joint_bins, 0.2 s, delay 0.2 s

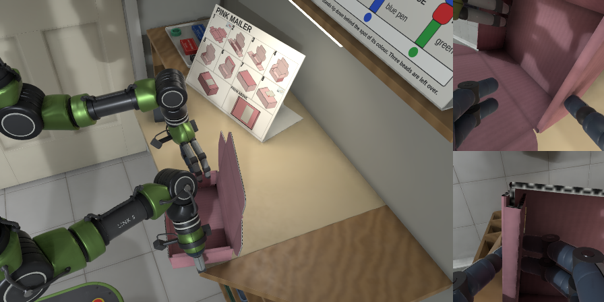R joints -22 -1 88 -32 -95 -64, 451 -126 25, 12 13 -98, 3 99 13, 4, tips 0 -22 145, 12 1 140, -12 -3 139. L joints -13 6 95 -2 -96 -70, 518 43 129, 14 -63 -77, -4 77 -64, 68, tips 0 46 145, 12 -39 147, -12 -39 147. Torso joints 707. Base. Camera 293 -685 961, 27 66 -70, 93 -38 1

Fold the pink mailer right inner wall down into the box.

127 128 128 129 129 129 0 128 127 128 128 127 127 128 127 127 135 124 125 129 134 121 101 128 128 128 128 128 128 128 128 128 128 128 128 128
